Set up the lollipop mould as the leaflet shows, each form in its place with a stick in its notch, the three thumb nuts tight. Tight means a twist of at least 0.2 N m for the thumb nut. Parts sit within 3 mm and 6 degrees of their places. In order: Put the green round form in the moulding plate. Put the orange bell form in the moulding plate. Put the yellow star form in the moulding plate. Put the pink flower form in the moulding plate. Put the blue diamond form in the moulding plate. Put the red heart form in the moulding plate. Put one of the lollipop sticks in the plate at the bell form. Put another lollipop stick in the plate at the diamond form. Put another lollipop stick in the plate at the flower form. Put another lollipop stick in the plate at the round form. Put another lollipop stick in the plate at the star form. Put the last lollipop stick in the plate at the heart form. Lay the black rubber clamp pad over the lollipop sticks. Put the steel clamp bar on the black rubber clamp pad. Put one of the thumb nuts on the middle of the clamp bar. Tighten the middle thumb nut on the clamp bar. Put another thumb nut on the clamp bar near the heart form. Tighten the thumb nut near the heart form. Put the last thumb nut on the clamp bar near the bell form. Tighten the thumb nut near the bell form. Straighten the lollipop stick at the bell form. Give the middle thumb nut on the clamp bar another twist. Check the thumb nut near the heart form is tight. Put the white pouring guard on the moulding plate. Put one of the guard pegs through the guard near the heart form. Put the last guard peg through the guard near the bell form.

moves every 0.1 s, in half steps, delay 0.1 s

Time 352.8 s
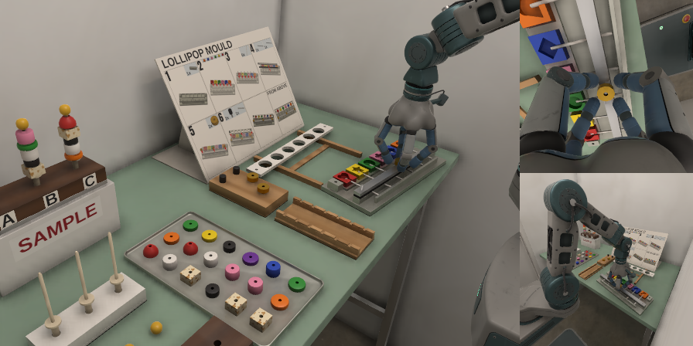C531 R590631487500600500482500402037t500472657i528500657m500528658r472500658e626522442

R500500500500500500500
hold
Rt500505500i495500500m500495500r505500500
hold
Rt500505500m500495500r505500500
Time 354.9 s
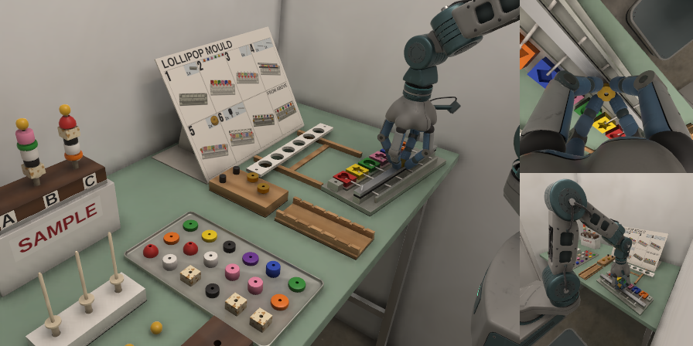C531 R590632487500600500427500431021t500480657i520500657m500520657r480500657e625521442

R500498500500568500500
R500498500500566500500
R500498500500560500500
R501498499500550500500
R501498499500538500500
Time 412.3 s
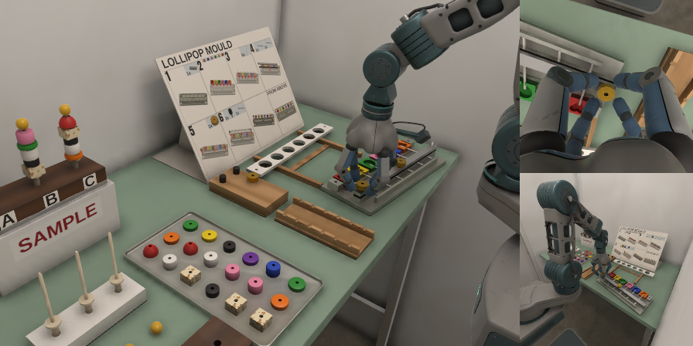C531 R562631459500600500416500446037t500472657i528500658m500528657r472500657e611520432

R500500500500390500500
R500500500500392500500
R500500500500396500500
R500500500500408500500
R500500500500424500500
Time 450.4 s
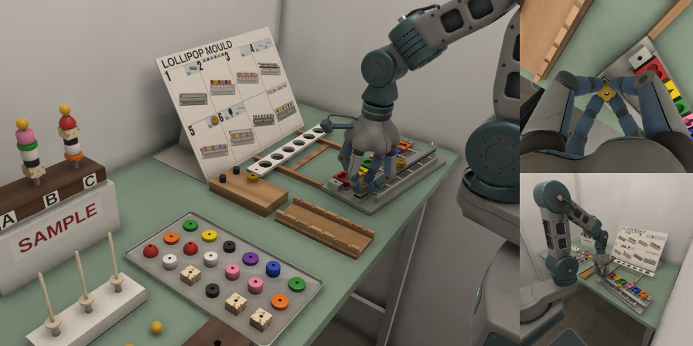C531 R562632459500600500567500574019t500481657i520500657m500519658r481500657e603519423

R500498500500542500500
R500498500500542500500t500518490i473500484m500471482r525500484
R500498500500544500500t500520489i471500482m499469480r528500482
R500498500500544500500m499469480
R500498500500544500500m499469480
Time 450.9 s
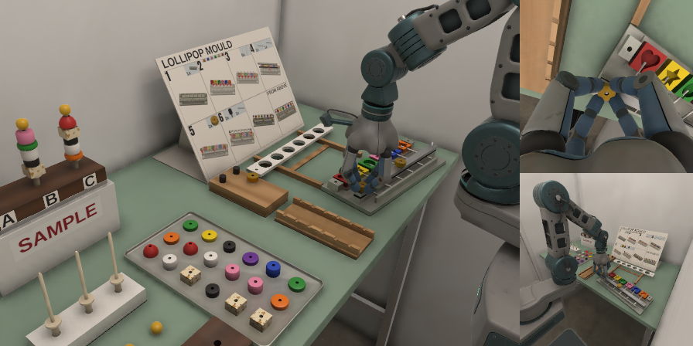C531 R562632459500600500589500546019t500481657i519500657m500519657r482500656e602519422

R500498500500544500500m499469480
R501498501500542500500
R501498501500538500500
R500498500500524500500
R500498500500512500500
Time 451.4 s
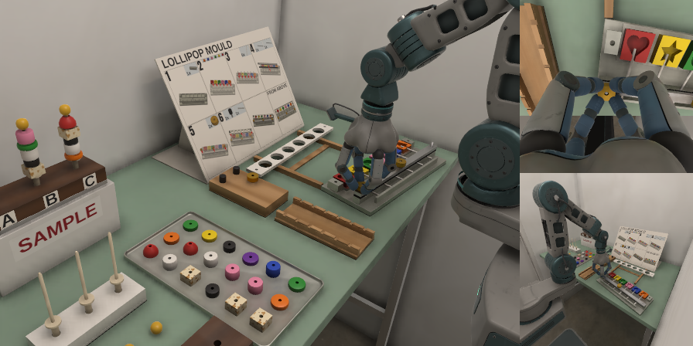C531 R562631459500600500600500509019t500481657i519500657m500519657r482500656e600519420

R501498501
hold
Ri471501482m499469480r528501483
Ri471501482m499469480r528501483
Rt500515492i477501487m499476486r521501488
Rt500505497i492500496m500491496r508500496
Rt500499500i501500500m500501500r499500500
Rt500497500i503500500m500503500r497500500
Rt500496500i505500500m500505500r496500500
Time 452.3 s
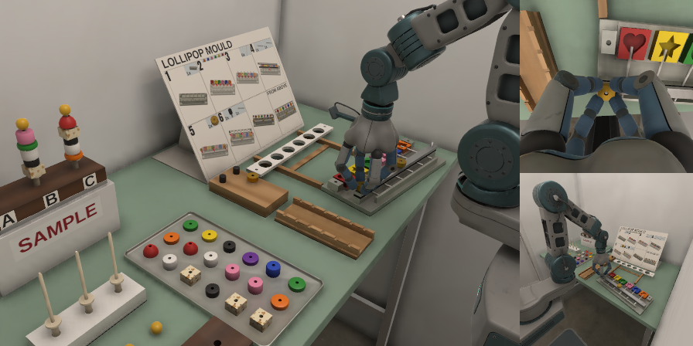C531 R562631459500600500600500506022t500479657i521500657m500520658r480500657e600519420

Rt500493500i508500500m500509500r493500500
Ri506500500m500507500r493500500
R500500497m500504500r496500500
Rt500499500
hold
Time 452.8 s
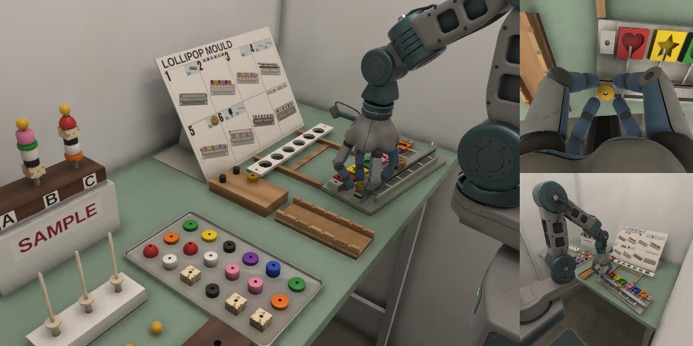C531 R562631459500600500600500505037t500472657i528500657m500528658r472500657e600519419

hold
hold
R500490500500496500500m500499499r499500500
R499476501500490500500t500503499i495500499m500494498r505500499
R499462501500484500500t500502500i498500500m500499500r502500500
R496456501500480500500t500504499i494500498m500494498r506500498
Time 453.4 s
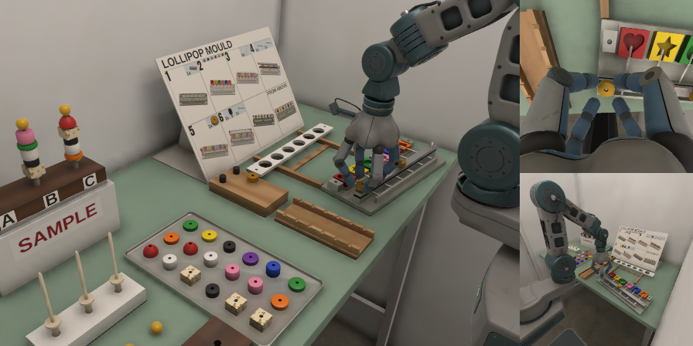C531 R562627459500600500599500512032t500474657i526500657m500525657r475500657e603519417

R489470502499472499500t500499501i501500501m500501501r499500501
R481486503499466499500t500500501
R477496505500464500500m500503501
R474498504500462500500
R474498504500462500500
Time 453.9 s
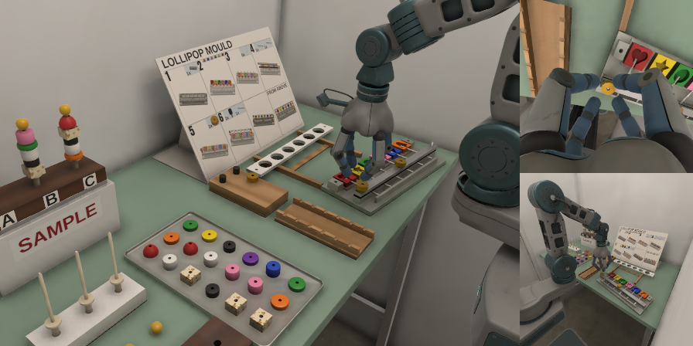C531 R558622460500600500592500538033t500474658i526500657m500526657r474500657e603519418

R476498506500462500500
R476498506500462500500
R476498503500462500500
R473498503499462501500
R474498504499462501500
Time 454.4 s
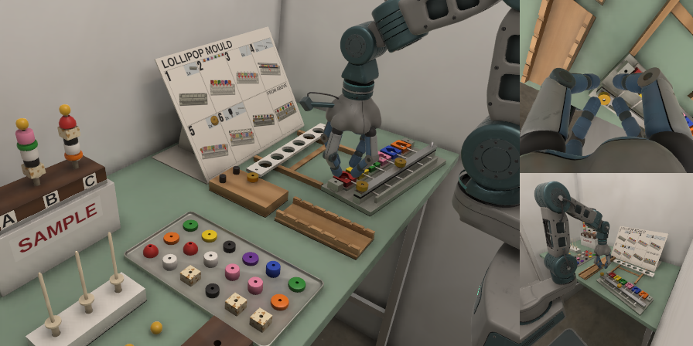C531 R551622461501600500573500569033t500474658i526500657m500526657r474500657e599519422

R477500505500462500500
R476500506501462501500
R476498506501462501500
R476498506500462500500
R474498504500462500500
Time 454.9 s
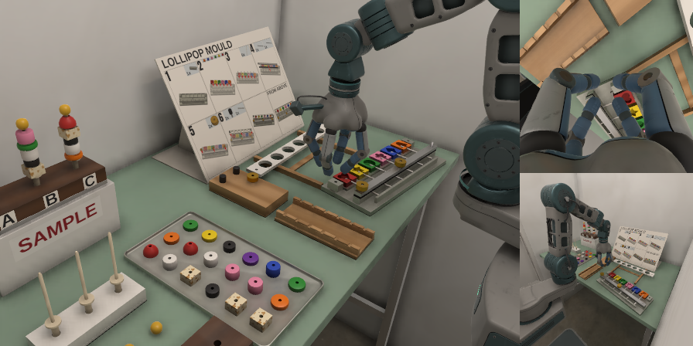C531 R545621463500600500544500590033t500474658i526500657m500526657r474500657e595520425

R474500504500462500500
R476500503500462500500
R477498505500462500500
R477498505499462501500
R476498506500462503500
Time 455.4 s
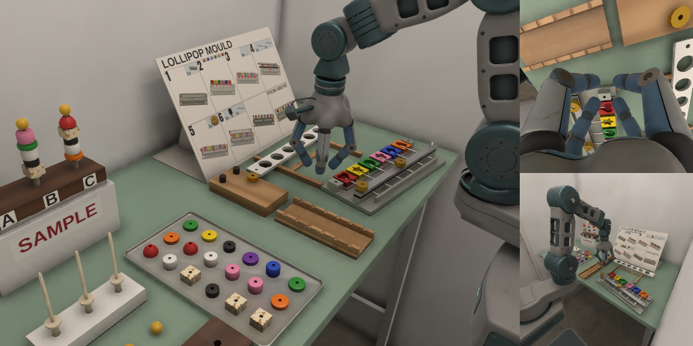C531 R538621464501600500509500600033t500474658i526500657m500526657r474500657e591522428

R476500506501464501500
R474500504500464500500
R476500503500462500500
R476500503500462500500
R476500503500462500500
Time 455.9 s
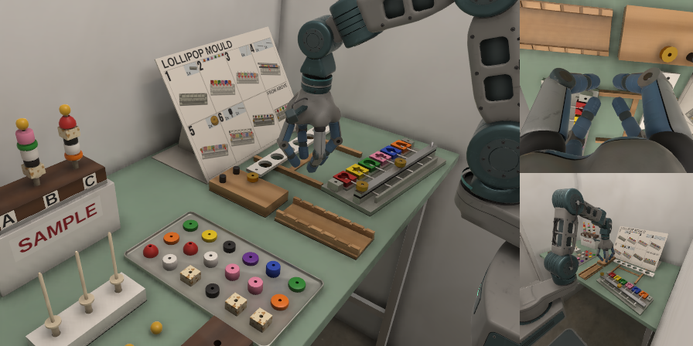C531 R531621465500600500471500596033t500474658i526500657m500526657r474500657e586524431

R474500504500462500500
R476500506500462500500
R476500506500462500500
R476502506501462501500
R477502505501462501500
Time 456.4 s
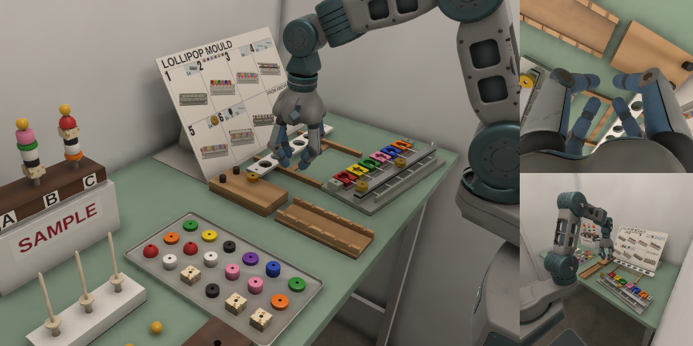C531 R524621466500600500439500579033t500474658i526500657m500526657r474500657e581526434

R477500505500462500500
R477502505500462500500
R474502504500462500500
R474502504500462500500
R477502505500462500500
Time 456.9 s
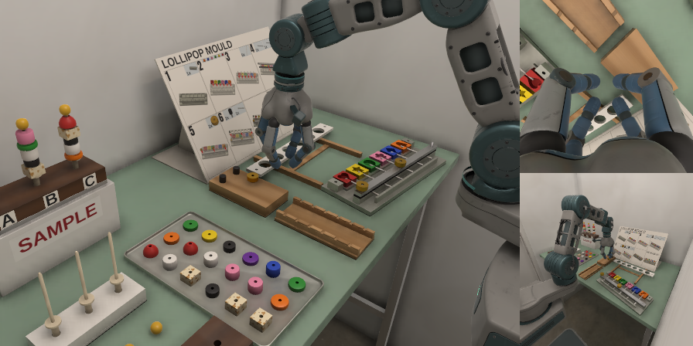C531 R518621467500600500417500555033t500474658i526500657m500526657r474500657e577529435

R477502505499462501500
R476502506499462501500
R476502506501464501500
R476502503501462501500
R476500503500462500500
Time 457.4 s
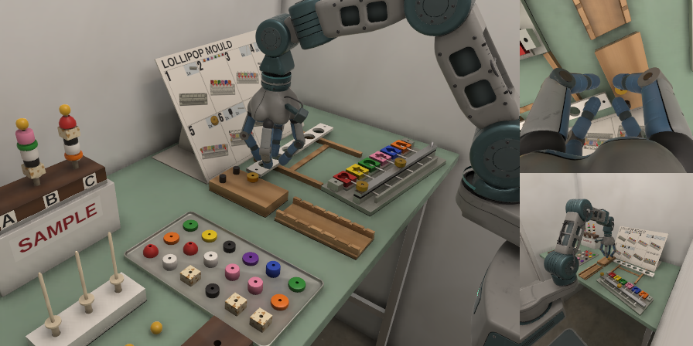C531 R512622469500600500403500523033t500474658i526500657m500526657r474500657e572532437

R476500506500462500500
R476502506500462500500
R477506505501464501500
R479512503501464501500
R484522504500468500500
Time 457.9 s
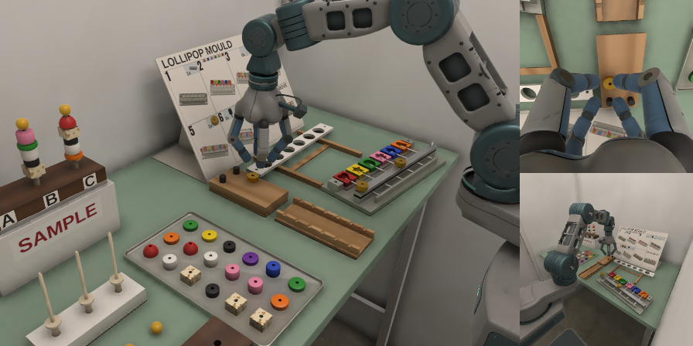C531 R505623470500600500401500488033t500474658i526500657m500526657r474500657e568537439

R489530502500474500500
R493528501500482500500
R497520500500490500500
R497508500501496501500
R500502500
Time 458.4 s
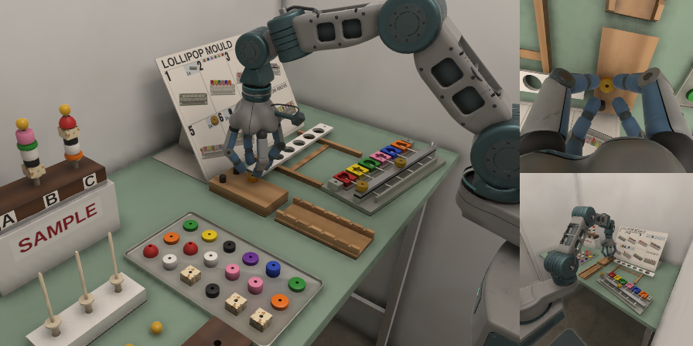C531 R503629470500600500405500469033t500474658i526500657m500526657r474500657e564540440

R500500500500500500500
hold
hold
R501508499500502500500
R501514499500504500500
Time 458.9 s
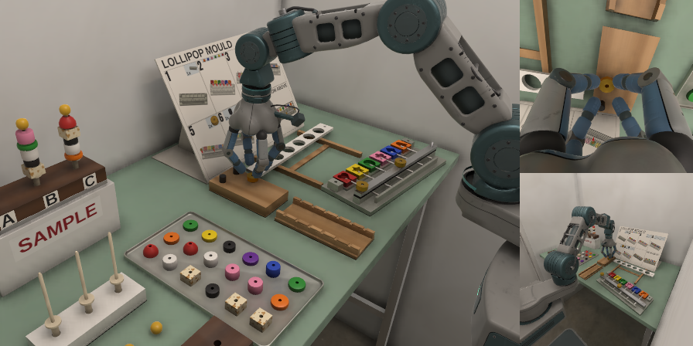C531 R503630470500600500405500470033t500474658i526500657m500526657r474500657e564541440

R499518499500506500500
R499520499500506500500
R499518499500506500500
R500514500500506500500
R500510500
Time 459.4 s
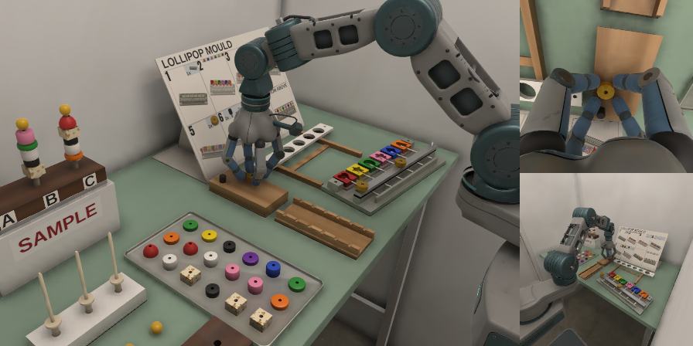C531 R503635470500600500403500475033t500474658i526500657m500526657r474500657e562542441

R501508501500502500500
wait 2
R500502500t500499500
hold
Rt500505500i495500500m500495500r505500500
hold
Rt500505500i495500500r505500500
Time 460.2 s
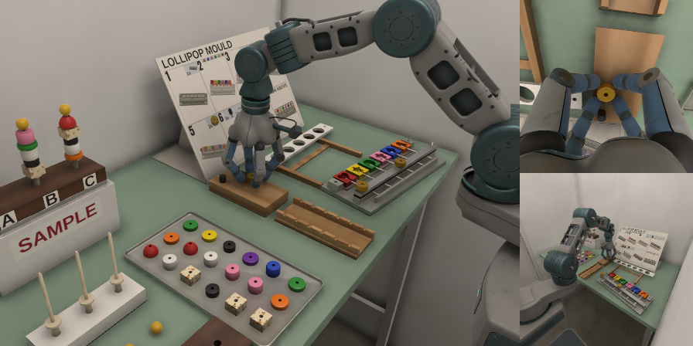C531 R503635470500600500403500476029t500476658i524500658m500524657r476500658e562542441

Rt500506500i495500500m500495500r505500500
Rt500501500i495500500m500500499r501500500
Rt500503498i495500498m500496498r505500498
Rt500507496i490500495m500489495r511500495
R500502500t500511495i485500492m500484493r516500492
R500496500t500510495r516500492
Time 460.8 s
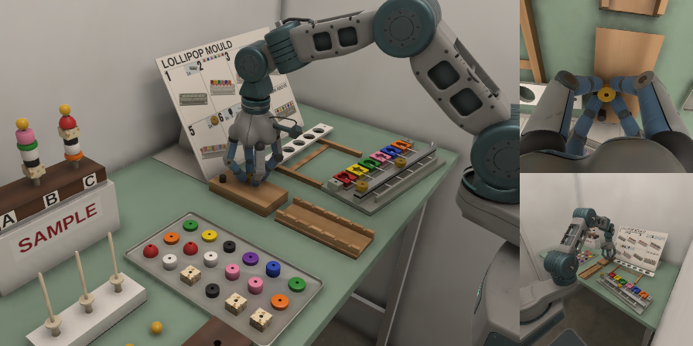C531 R503635470500600500403500476023t500480657i520500658m500522657r479500658e562542441

R499488499
R500478500m500485493
R501470501
R503464503e515492502
R507460502
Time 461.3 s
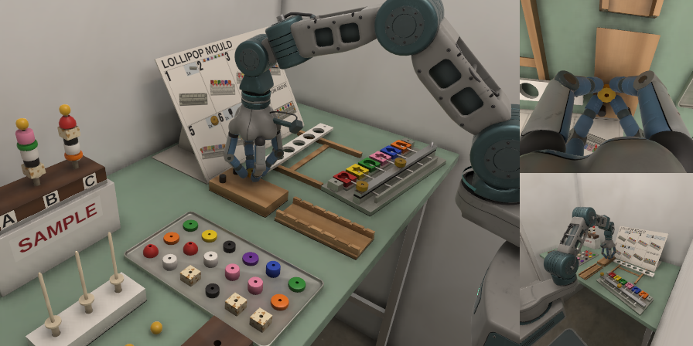C531 R503631470500600500403500476022t500481657i520500657m500521657r479500657e563541440

R518464505500498500500
R529470508500496500500
R549482518500494500500
R567490526500492500500
R579492531500490500500
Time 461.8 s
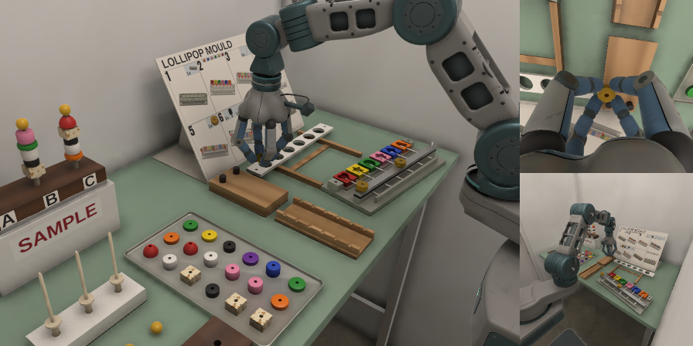C531 R511623473500600500404500473022t500481657i520500657m500521657r479500657e574535441

R585492534500490500500
R589494535499488499500
R592494535499488499500
R595492536499488499500
R597492536500488500500
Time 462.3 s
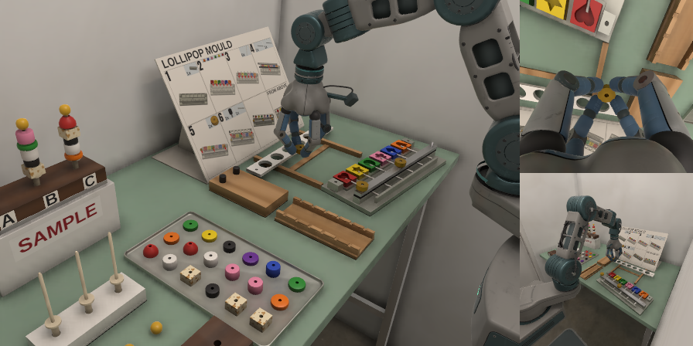C531 R535621482500600500407500463022t500481657i520500657m500521657r479500657e591528444

R597492536500488500500
R596492534499488499500
R595494536499488499500
R595496536500488500500
R596500534501490499500t500508496i486501492m499485492r516501492
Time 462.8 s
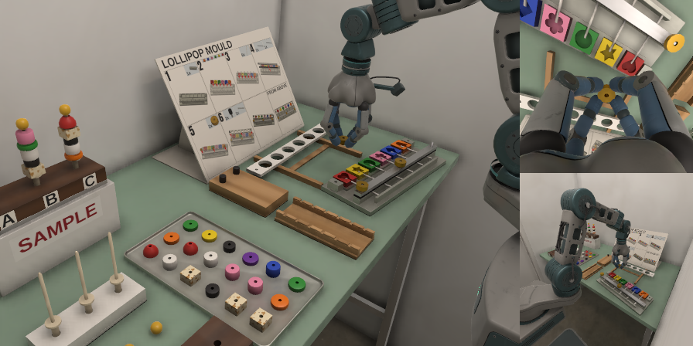C531 R560620492499600500412499452022t500481657i520500657m500521657r479500657e609524446

R596502534500490497500
R593502537499488499500i486501493m499485493r516501492
R590502537500488500500
R588502534500490500500
R585502531501490499500t500508497i487501494m499485493r516501492
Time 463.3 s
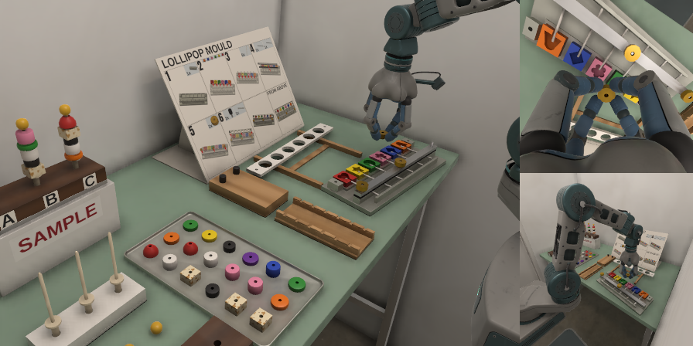C531 R586620502499600500418499443022t500481657i519500657m500521657r479500657e622523448

R578502529501492499500i487501494m499485493r516501492
R572502529500492500500i486501494m499485493r516501492
R567502526499492499500i486501493m499485493r516501492
R564504523499492499500i486501493m499485493r516501492
R557502521501494499500i486501493m499485493r516501492
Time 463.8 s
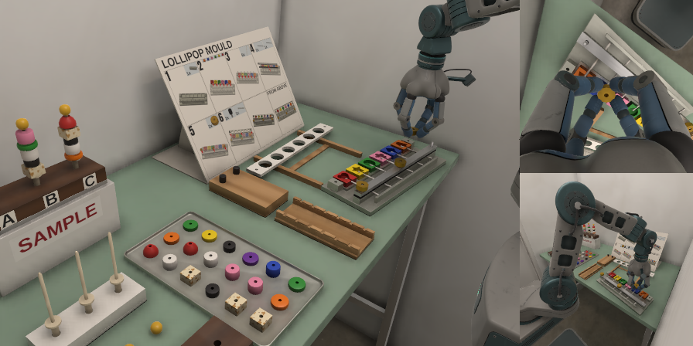C531 R606621509500600500423500436022t500480657i520500657m500521657r479500657e631523450

R551502521501494499500i486501493m499485493r516501492
R545504516500494500500i486501493m498485493r516501492
R538506514500496500500i486501493m498485493r516501492
R525512510i486501493m498485493r516501492
R513518505501498499500i486501493m498485493r516501492
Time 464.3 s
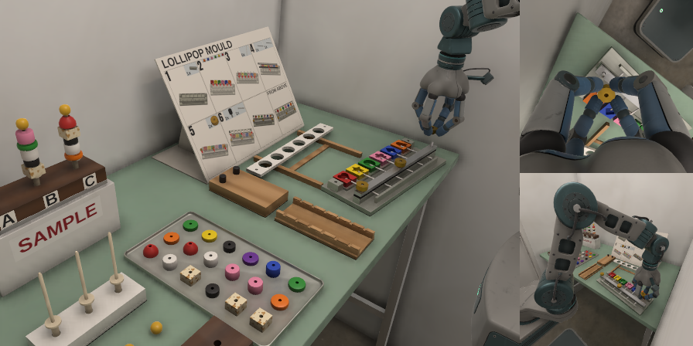C531 R618622514500600500426500433022t500480657i520500657m500521657r479500657e635524453

R504522502i486501493m498485493r516501492
R500522500i486501493m498485493r516501492
R499516499i486501493m498485493r516501492
R499510501i486501493m498485493r516501492
R500504500i487502493m498485493r516501492
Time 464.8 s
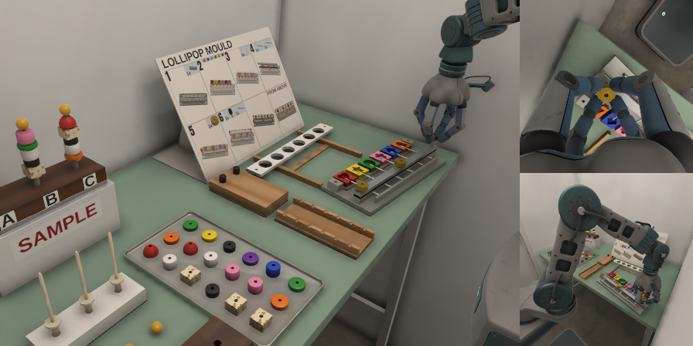C531 R619627514501600500427500432022t500480657i520500657m500521657r479500657e635525454

Ri487502493m498485493r516501492
Ri487502493m498485493r516502492
Ri487502494m498485493r516502492
Ri487502494m498485493r516502492
R500504500i487502494m498485493r516502492
R501506499i487502494m498485493r516502492
R501508499499500501500i487502494m498485493r516502492
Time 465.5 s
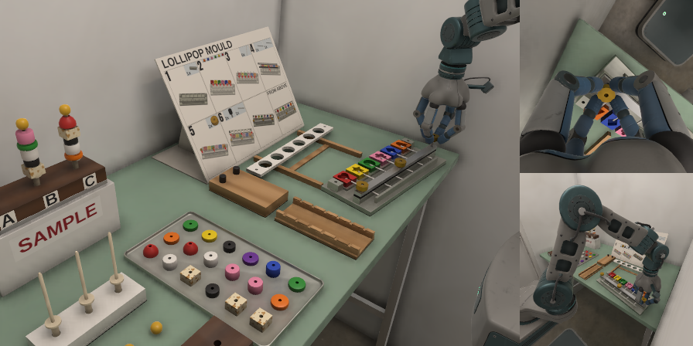C531 R619628514501600500427501432022t500480657i520500657m500521657r479500657e635525455

R500508500i487502494m498485493r517502492
R500508500i487502494m498485493r517502492
R500506500i487502494m498485493r517502492
R500506500i487502494m498485493r516502492
Ri487502494m498485493r516502492
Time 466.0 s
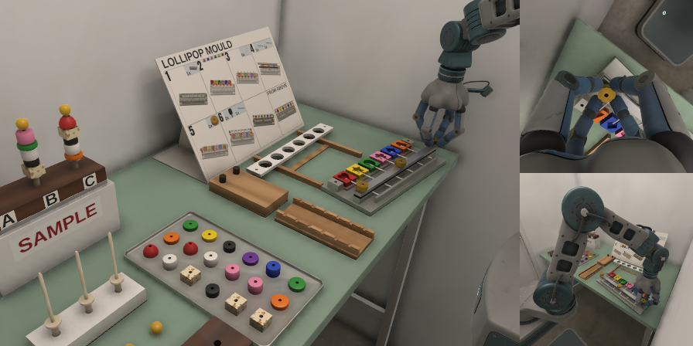C531 R619630514500600500427500432022t500480657i520500657m500521657r479500657e635526456

R499502499i487502494m498485493r516502492
R499500499i487502494m498485493r516502492
Ri487502494m498485493r516502492
Ri487502494m498485493r516502492
R499500499500502500500i487502494m498485493r516502492
R499500499500518500500i487502494m498485493r516502492
R500502500500538500500i487502494m498485493r516502492
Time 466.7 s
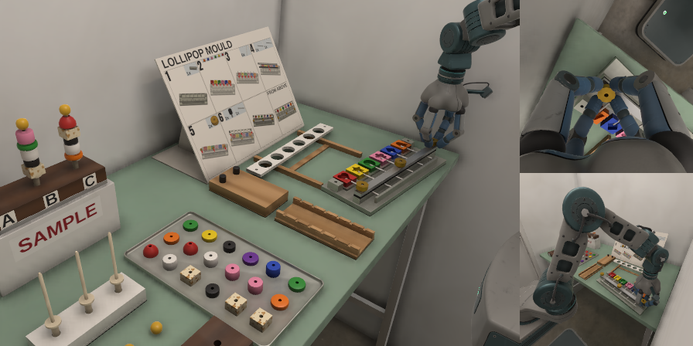C531 R619631514500600500425500434022t500480657i520500657m500521657r479500657e635526456

R500502500500554500500i487502494m498485493r516502492
R500502500500566500500i487502494m498485493r516502492
R500502500500574500500i487502494m498485493r516502492e499500499
R500502500500578500500i487502493m498486493r516502491
R500502500500580500500i487502494m498485493r516501492
